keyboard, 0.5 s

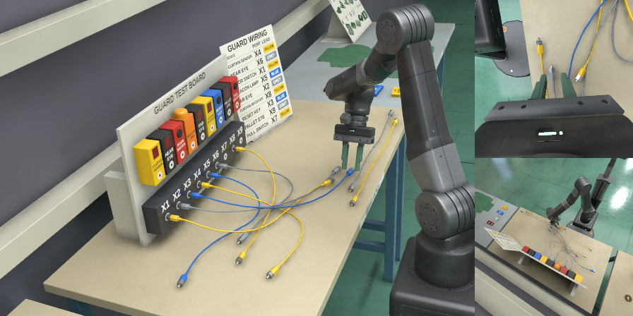R 256 838 1491, -17 93 -34, -89 0 45, 28. Base. Camera 914, -5 46 89, 100 10 0

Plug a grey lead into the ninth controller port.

> d3 f21 q2
